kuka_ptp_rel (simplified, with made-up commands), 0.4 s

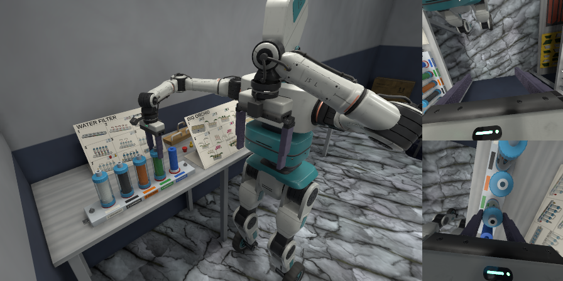R joints 94 64 -93 98 -88 91 28, 465 -359 972, 0 0 -100, 11 -99 0, 56. L joints 111 37 -74 99 112 -114 68, 406 170 1186, 0 0 -100, 0 100 0, 128. Torso joints 393. Base. Camera 846 479 1516, -57 -67 -48, -75 66 -2

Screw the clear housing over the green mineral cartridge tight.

R: PTP_REL {A1 -0.90, A2 -0.06, A3 1.24, A4 -0.07, A5 -0.33, A6 0.60, A7 42.47}
R: GRIP(52.9)
L: PTP_REL {A1 0.07, A2 0.00, A3 0.03, A4 -0.05, A5 0.05, A6 -0.06, A7 -0.01}
